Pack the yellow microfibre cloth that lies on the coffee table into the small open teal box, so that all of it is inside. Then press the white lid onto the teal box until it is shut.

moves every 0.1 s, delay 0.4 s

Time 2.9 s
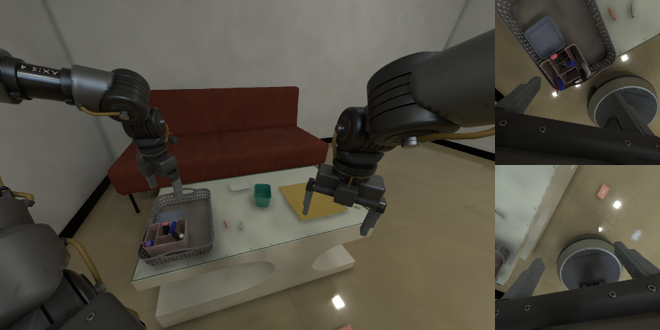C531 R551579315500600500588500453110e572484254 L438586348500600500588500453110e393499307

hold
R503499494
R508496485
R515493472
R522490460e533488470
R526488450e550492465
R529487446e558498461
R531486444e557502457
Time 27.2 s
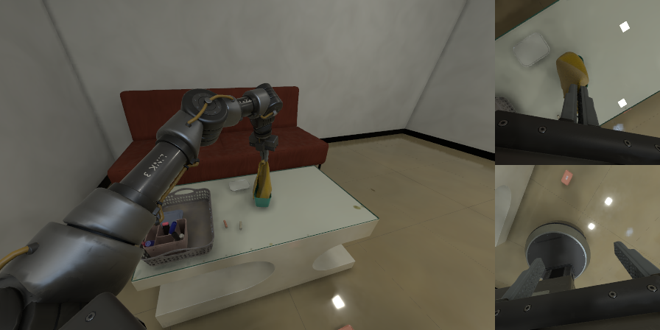C531 R585564253500600500588500453110e627492202 L521591414512596527588502453004e475527345

L531495486503500499500e515496491
L502504472497500501500e473483506
L480509464494500502500e448477515
L463512465494500502500e435483518
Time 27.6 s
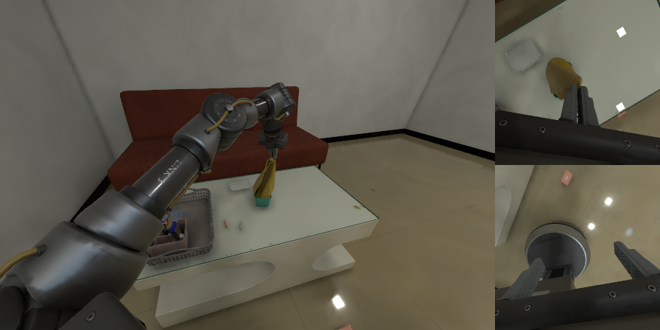C531 R585563253500600500588500453110e627492202 L536587414514594532589502454004e491530339

L448516472496500502500e426490519
L437518490496500501500
L436519509
L445520531497500501500
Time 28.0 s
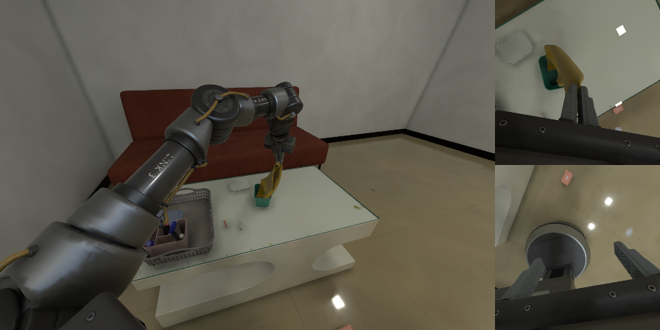C531 R585564253500600500588500453110e627492202 L529591401512595528589502454004e476523343

L458521546498500502500
L478520555501499501500
L497519557504499499500
L518518554509500497500
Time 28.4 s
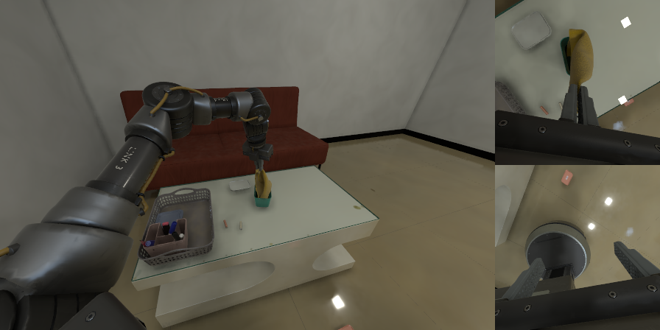C531 R585563253500600500588500453110e628492202 L509597404512596524588501453004e454525348

L538519548513500495500
L554520532514500494500
L563521512512500495500
L560521488505500498500e532515490
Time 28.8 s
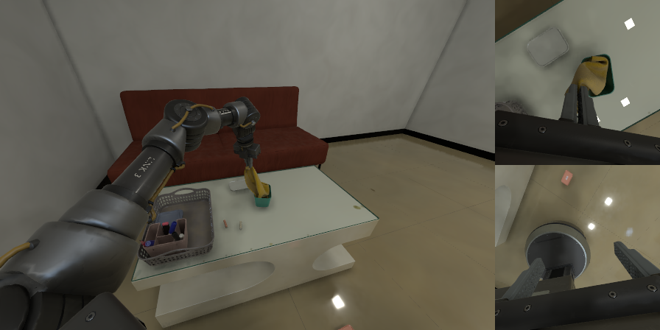C531 R585563253500600500588500453110e627492202 L507606427514595529588502453004e467537350

L552522465496500501500e533510486
L532523448488500505500
L510524437482500508500
L482525442482499508500
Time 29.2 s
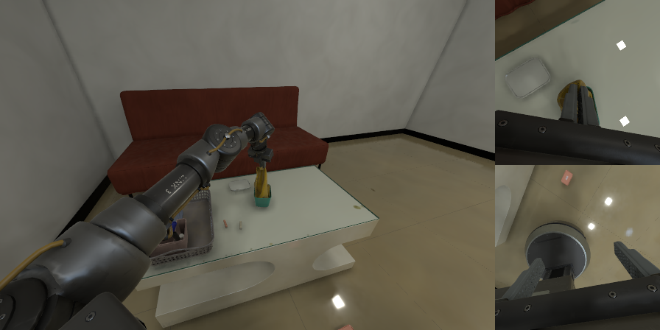C531 R585563253500600500588500453110e627492202 L527614431518590540589503454004e485549347

L461524455487500506500
L457523481
L471525515501500499500
L489526538505500497500
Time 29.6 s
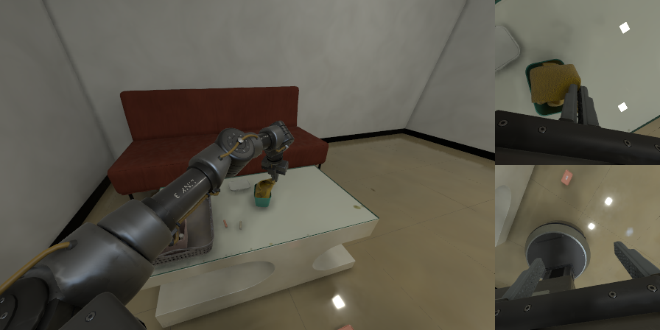C531 R585563253500600500588500453110e627492202 L533623410510597522589502454004e488548346

L500523542506500498500
L503514532505500498500e535530488
L503505516504500499500e521518492
Le505506497
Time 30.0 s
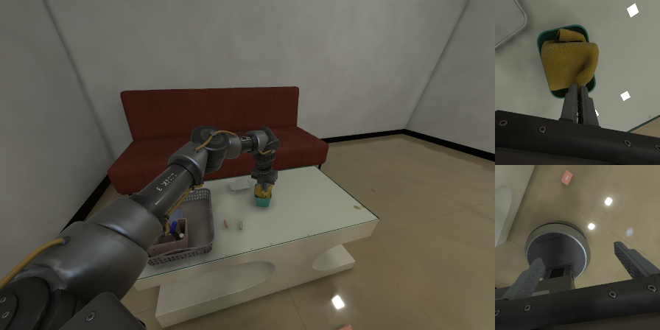C531 R585563253500600500588500453110e627492202 L522633411510597520588501453004e476553351

hold
hold
L502505505503500498500
L504509509506500497500
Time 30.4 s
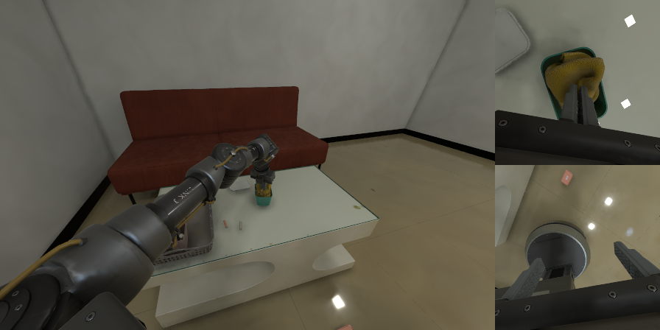C531 R585564253500600500588500453110e627492202 L522637420512596525588501453004e485561348

L503515508506499497500
L502518504
L501520501502500499500
L501519500501500500523
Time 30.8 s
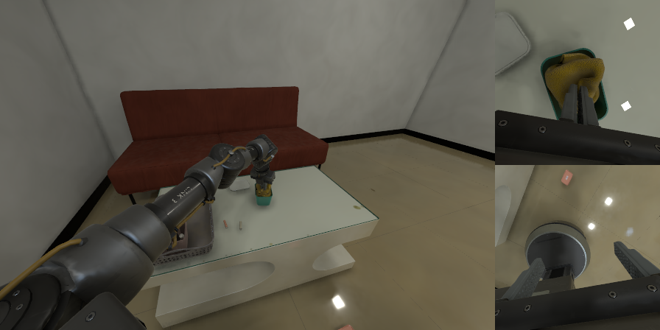C531 R585564253500600500588500453110e627492202 L523638421513595528588502453004e482562349

L500513500500500500500
hold
hold
hold
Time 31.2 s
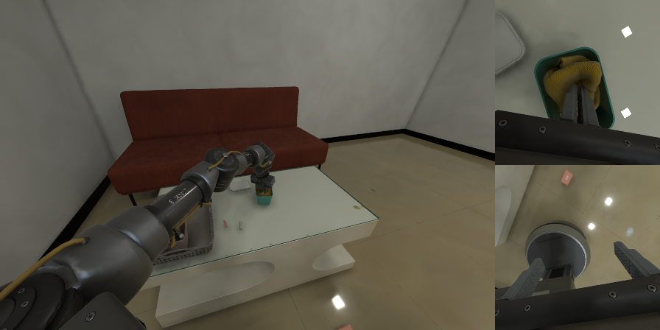C531 R585564253500600500588500453110e627492202 L523645423515594532589502454004e480566350

hold
L500502499
L499494496
L497483492
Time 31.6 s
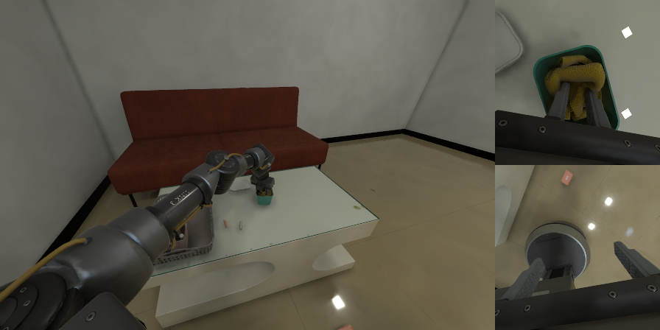C531 R585564253500600500588500453110e627492203 L523646423515594532589502454026e481567350

L495472490
L494466489
L490466489499500500500
L483468491497500501500e477474504
L467475496493500503500e482478502
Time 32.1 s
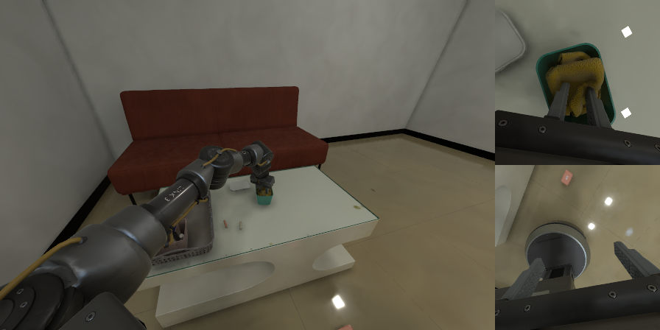C531 R585564253500600500588500453110e627492202 L522640420515594532589502454027e474561352

L452482501490500505500e485483501
L441487504488500506500e491489500
L440486505488500506500e499492499
L450488504490500505500e508496498
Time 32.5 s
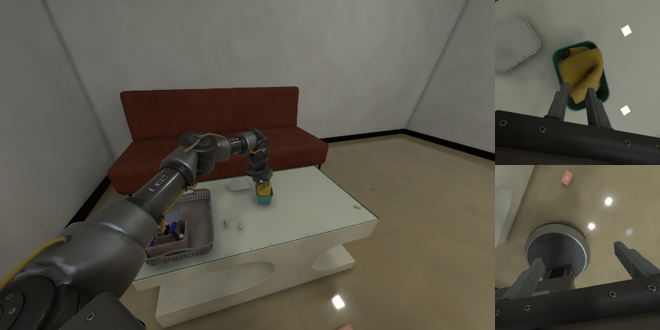C531 R585564253500600500588500453110e628492203 L516628417513595528588502453027e465552354

L463490503492500504500e514498498
L479495502e512499497
Le506501499
hold
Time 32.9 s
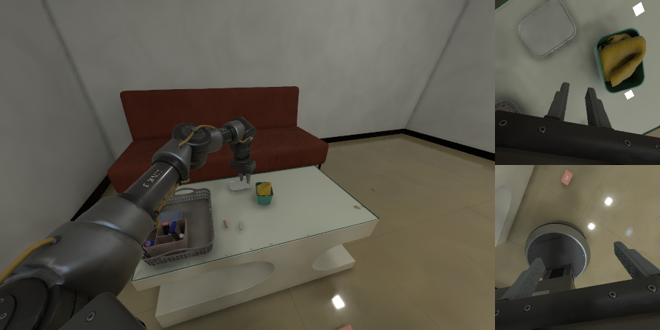C531 R585563253500600500588500453110e627492202 L493622418506599514588501453027e463548353

hold
hold
L511501502502500499500
L524503505504500498500
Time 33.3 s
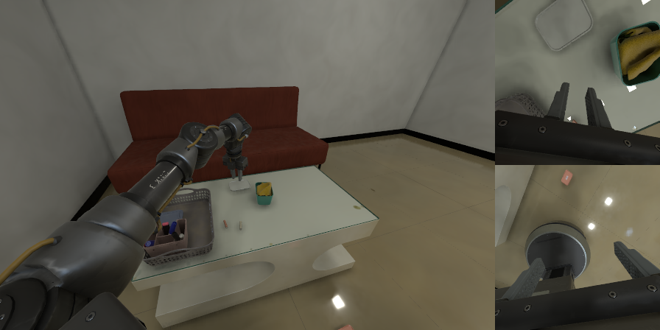C531 R585564253500600500588500453110e627492202 L488621419505599510588501453027e466548353

L540506509507500496500
L550507512510500495500
L555507514511500495500
L556507514511500495500
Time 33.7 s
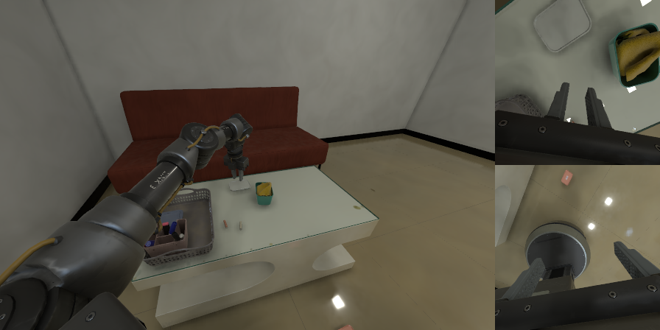C531 R585564253500600500588500453110e628492202 L492622420506599512588501453027e468549353

L558507515511500495500e544520486
L555508515511499495500e542524483
L546512512510500496500e535527484
L532517508507500496500e520524491
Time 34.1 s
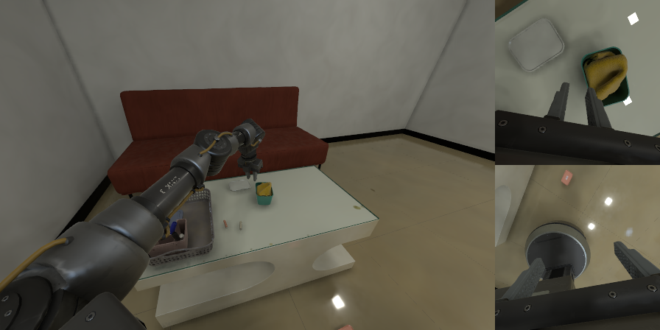C531 R585564253500600500588500453110e627492202 L513625425512596525588501453027e480554350

L511521503504500498500e496509501
L493521498e476497512
L484518495
L484516494
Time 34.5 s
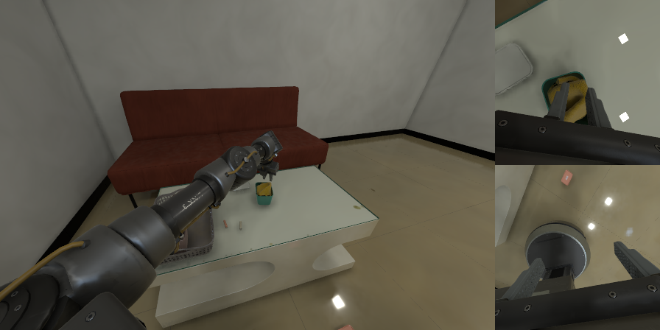C531 R585564253500600500588500453110e627492202 L530629429517592537589502454027e493563344

L490518496
L495521498
L499523499
L499521500
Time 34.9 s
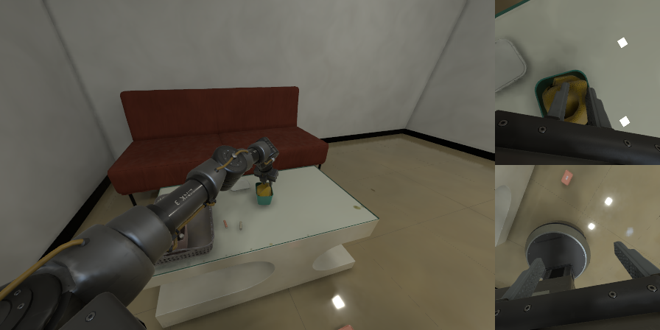C531 R585564253500600500588500453110e628492202 L527637428517591538589502454027e482562349

L500514500
L499506499
L498495495
L495484490
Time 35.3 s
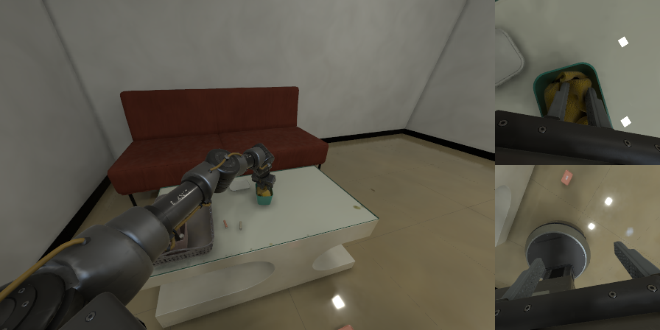C531 R585564253500600500588500453110e627492202 L526645427517591538589502454027e481567349

L493473487
L492466486
L490466486499500500500
L484469488497500501500
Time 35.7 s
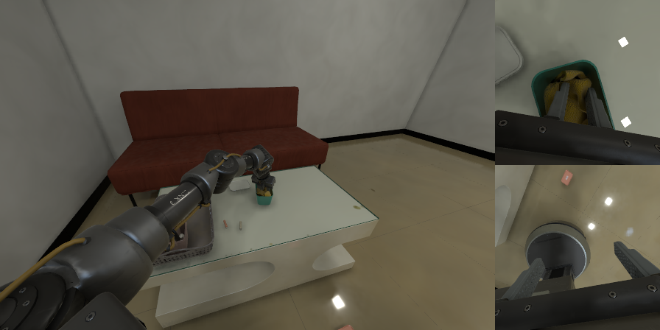C531 R585564253500600500588500453110e627492202 L525643426517591538589502454027e477564351

L467475493492500503500
L451482498487500506500
L439486502484500508500
L439487502484500508500e513489496
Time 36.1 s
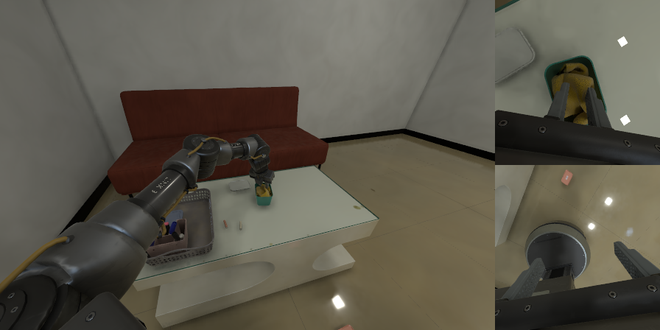C531 R585564253500600500588500453110e627492202 L521630420517591537589502454027e465554354

L448488501486500507500e521494495
L460489501489500505500
L479493501
hold
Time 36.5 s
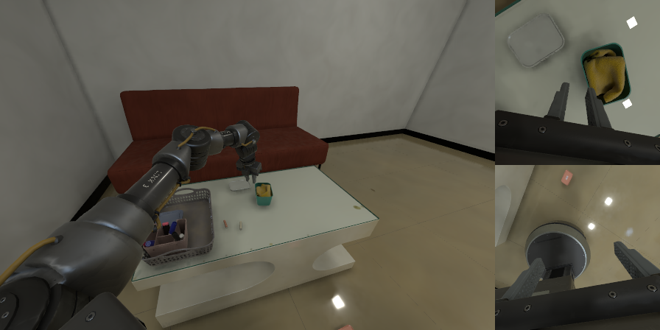C531 R585564253500600500588500453110e627492202 L500624420509598519589501454027e463548353

hold
hold
hold
L499509508504499498540
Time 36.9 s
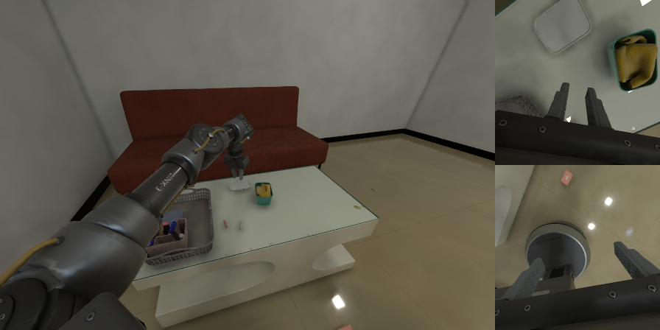C531 R585563253500600500588500453110e627492202 L489621420505599510589500454027e469549352

L498518518509498496540
L496529530515496493540
L497534538520496491528
L497537543523495489500
L498536543523495489500
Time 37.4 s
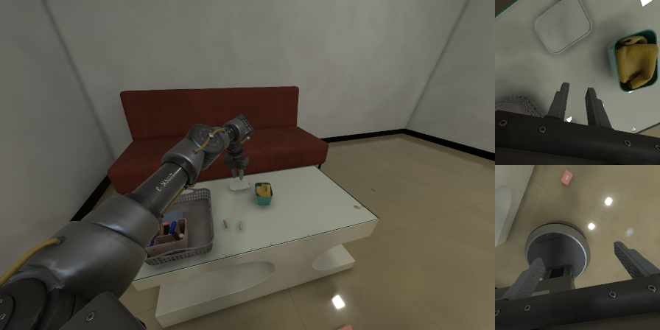C531 R585563253500600500588500453110e627492202 L489624423507599515589501455042e465550353

L497533539521496490500
L498530533518497491500
L498524523513498494500
L500519514507499496500
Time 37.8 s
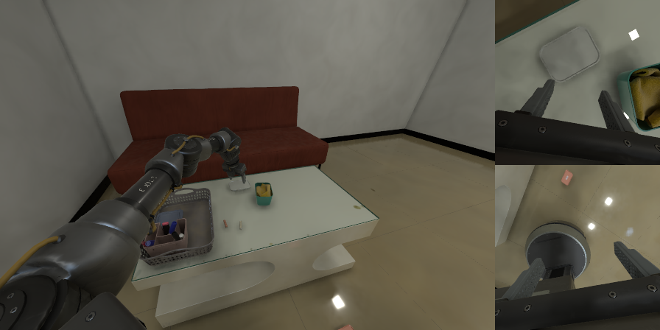C531 R585563253500600500588500453110e627492202 L487638439517589542592501461070e449562355

L501515507
L501514503
L501509501
hold
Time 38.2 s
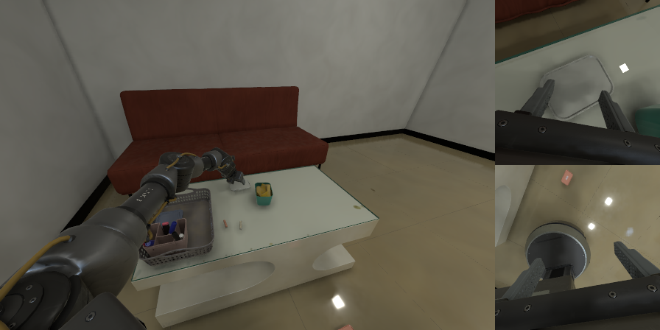C531 R585563253500600500588500453110e627492202 L487648448522579557593500464070e446573355

hold
L499505498498497501500
L498505495497493501500
L496506489493486502500
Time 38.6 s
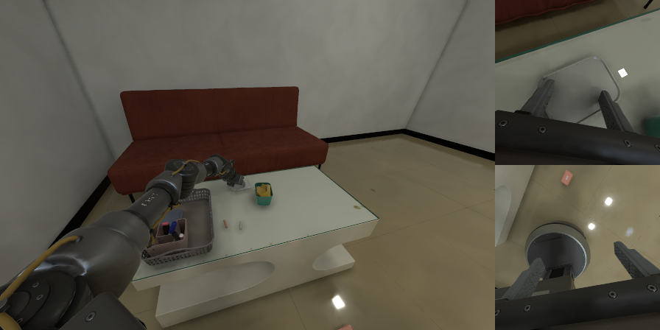C531 R585563253500600500588500453110e627492203 L487651450523578559593500464070e448576355

L494506483490479502500
L494506478487474502500
L493507477487473501500
L494507480488477500500
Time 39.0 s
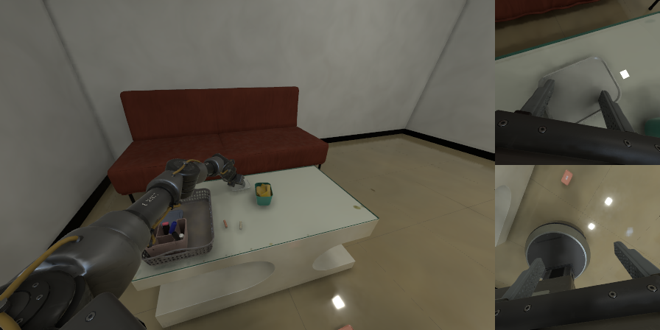C531 R585563253500600500588500453110e627492202 L486651448517580558596500473070e450575355

L493507482490480499500e543505492
L495507484491483498500e541506490
L496507483491483498500
L495507481490480497500
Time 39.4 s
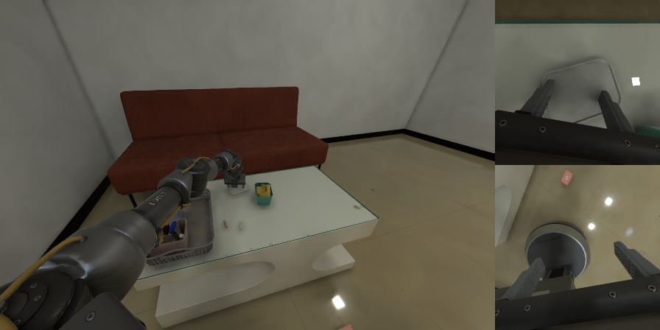C531 R585563253500600500588500453110e627492203 L484651442498588548600500505070e462574354

L494507481490478497500
L494506484491482497500e501497500
L496503488494489498500e496491503
L498492494e495487503
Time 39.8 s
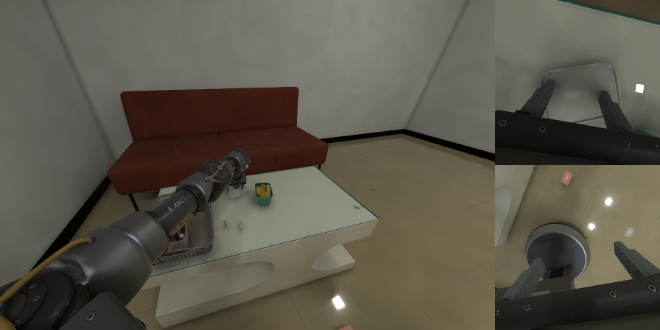C531 R585564253500600500588500453110e627492203 L482652435489593535595499532070e475576350

L498483497498503499540e491481505
L498478499499514499500e471468511
L498481497500525500500e451466514
L499483496500533500500e444471512
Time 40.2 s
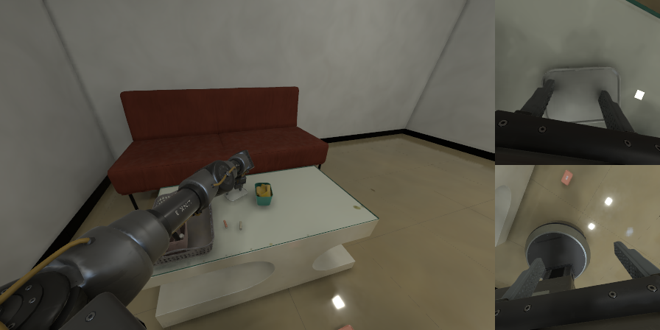C531 R585563253500600500588500453110e627492202 L481652431486595527590500544070e476573350

L500483496500536500500e450478507
L500483496500537500500
L500484496500536500500
L499488496500531500500
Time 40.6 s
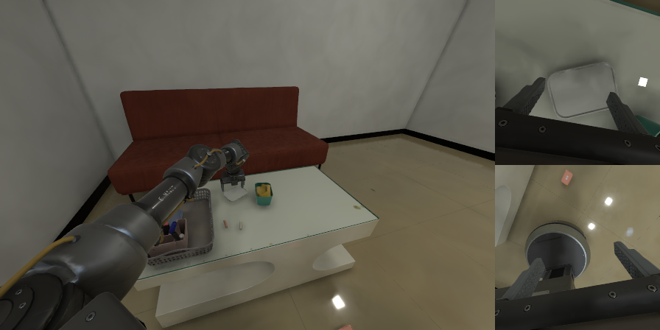C531 R585563253500600500588500453110e627492202 L480644430495595530599500516110e460561355

L499491497500523500500
L499495498499513500500
L500498499499505499500
hold
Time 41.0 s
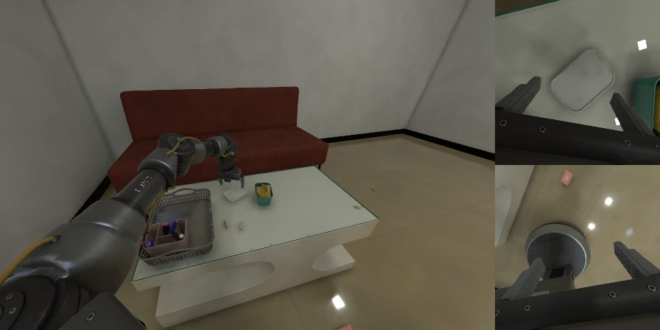C531 R585564253500600500588500453110e628492202 L480638429509595529595501469110e446555355

L500500500500500500500
hold
L501503500500503500500
L503509501500509500500
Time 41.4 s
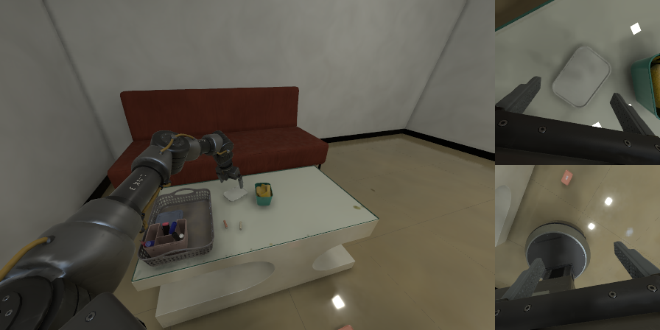C531 R585564253500600500588500453110e627492202 L480637428513595527591500458110e444554355

L505515503500515500500
L506518504500518500500
L507519504500519500500
L507521503500519500500
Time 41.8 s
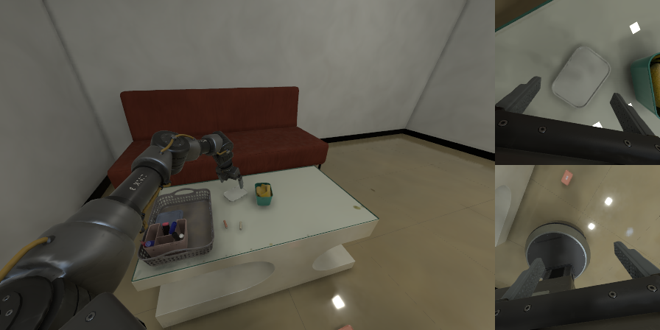C531 R585564253500600500588500453110e628492202 L480638428514595526588500453110e445555355

L506520503501516500500
L504518503501511500500
L502517502
L501516501
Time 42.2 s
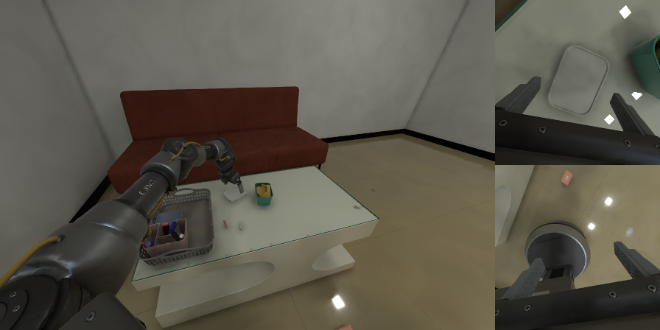C531 R585564253500600500588500453110e628492202 L483646430520596522573500432110e451562355

L501513500500500500500
hold
L500501501
hold
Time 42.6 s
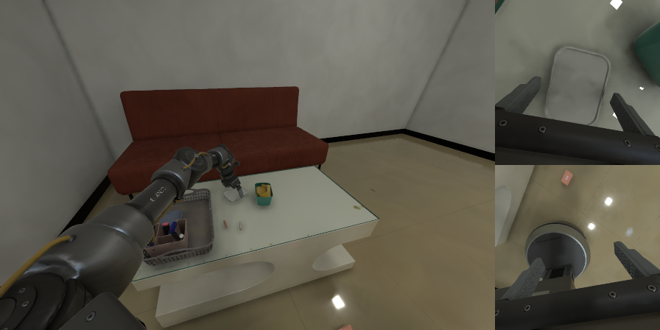C531 R585564253500600500588500453110e627492202 L484653431522595520566500425110e456569355

L500500500500500500460
L500500500500500500460
L500500500500500500460
L500501500500500500460
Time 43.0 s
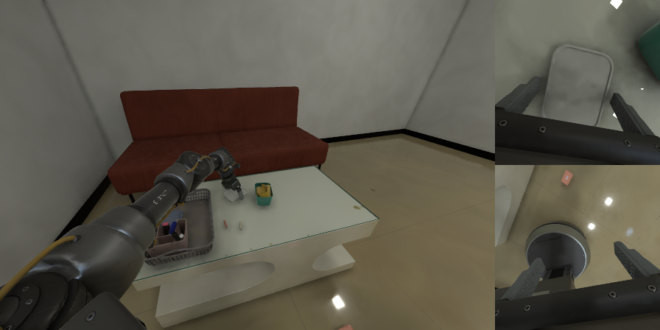C531 R585564253500600500588500453110e628492202 L484654431523595520566500425110e457570355

L500501500500500500490
L500501500500500500490
L500501500500500500490
hold
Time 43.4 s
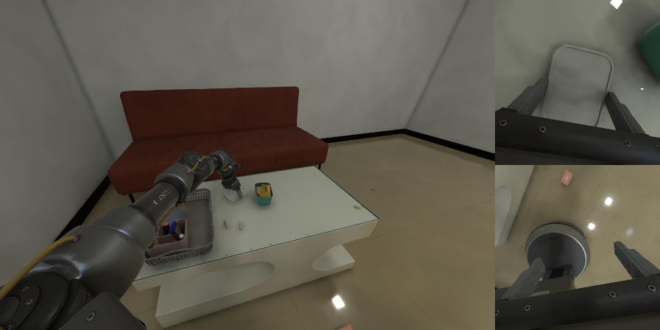C531 R585564253500600500588500453110e628492202 L484654431523595520566500425091e457570355

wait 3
L500490500
L501478500
L503464499500499500500
L506456497500497500500
L512451496500494500500
L518451495500490500500
L530466492500481500500
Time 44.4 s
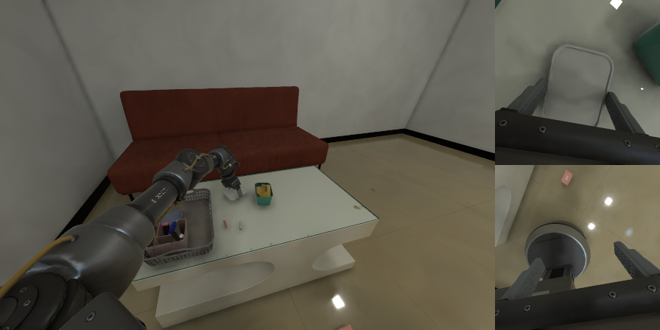C531 R585564253500600500588500453110e628492202 L484649431523595520566500425091e455564355

L540484490499473500500
L546498488499469500500
L547501488500469500500
L546501488500469500500
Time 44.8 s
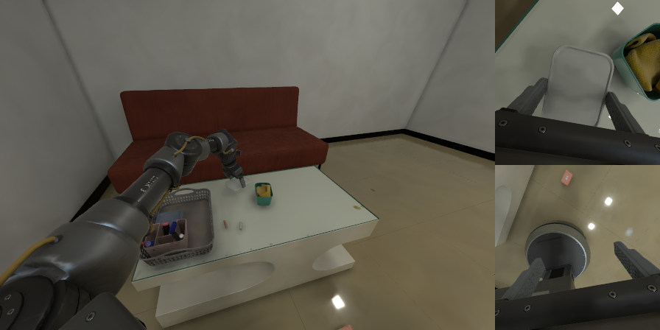C531 R585564253500600500588500453110e628492202 L490630429520595523574500433091e455552355

L544502488500469500500e575517477
L538503489500473500500e574521470
L530501491501480500500e558520473
L517497496501489500500e530511484
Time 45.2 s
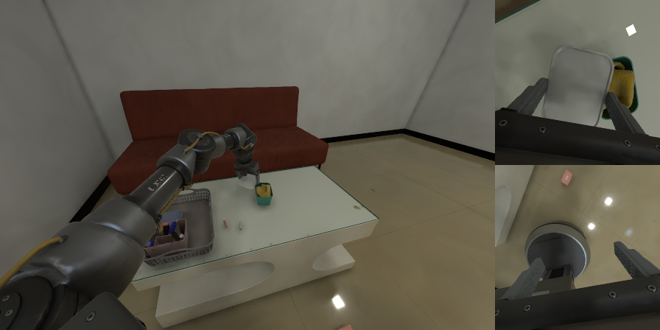C531 R585564253500600500588500453110e628492202 L510629424508595529596500474091e473554352

hold
hold
hold
hold
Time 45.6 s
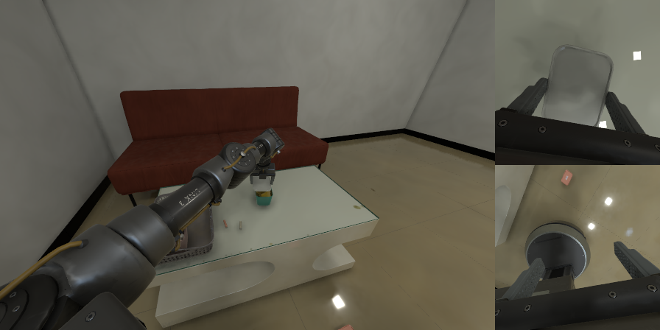C531 R585563253500600500588500453110e627492202 L521629421500595530600500501091e496561342

L500507498502500502500
L501514496504500504500e502506499
L501517496504500505500e499504501
L501514498503500504500e497502502
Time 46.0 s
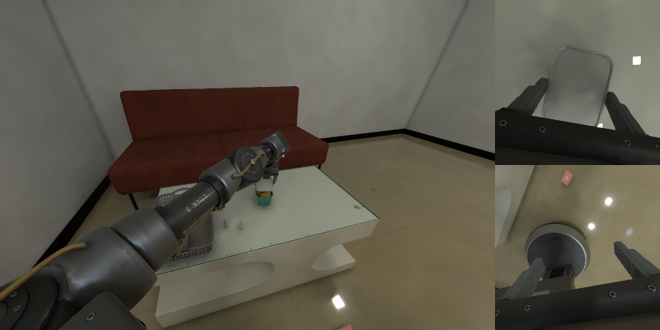C531 R585563253500600500588500453110e627492202 L522629421499595530600500503091e496561342

L500512499502500502500
L500510500501500501500
L500506501
L500503501
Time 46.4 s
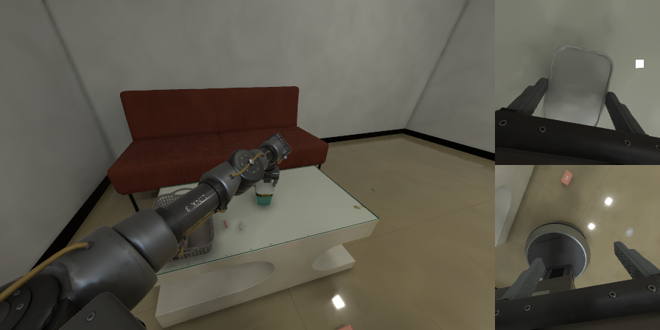C531 R585564253500600500588500453110e627492202 L523634420495594534600504503091e496563342

L497500502
L496500503
L497502503498500498500
L499505502496500496500
